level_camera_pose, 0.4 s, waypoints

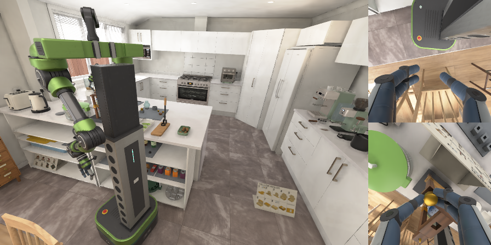R -953 451 1671, 0 100 1, 86 0 50, 16, tips 0 -17 144, 12 15 146, -12 17 146. L -631 835 801, 0 100 0, 86 0 -51, 40, tips 0 29 145, 12 -28 146, -12 -28 146. Base. Camera 1675, 2 44 90, 100 -4 0
R262613668500600501586500550016t500500500i500500500m500500500 L342709450500600500586500449040t500500500i500500500m500500500 B500500500

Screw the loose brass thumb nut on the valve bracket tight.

R262613667500600500600500502001t500527485i500478490m500477489 Li500501500m500501500
